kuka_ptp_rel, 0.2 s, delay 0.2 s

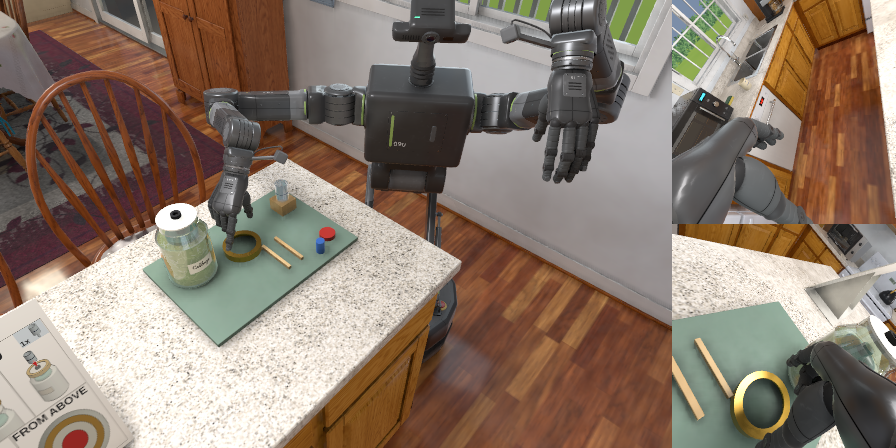R joints 105 80 -82 111 -108 77 -138, 485 -410 75, 0 0 -100, 98 -18 0, 70, tips 15 -12 123, 15 104 124, 7 43 74, -10 41 66, -22 39 60. L joints 134 28 -73 64 -98 105 -145, 542 188 377, 0 0 -100, -100 0 0, 96, tips 15 12 123, 21 -106 124, 4 -106 125, -13 -107 122, -28 -104 102. Torso joints 209. Base. Camera 1244 -86 832, -73 -9 -68, -12 99 0

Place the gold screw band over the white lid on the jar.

R: PTP_REL {A1 0.02, A2 0.04, A3 0.02, A4 0.06, A5 0.02, A6 0.03, A7 0.01}
R: GRIP(71.4)
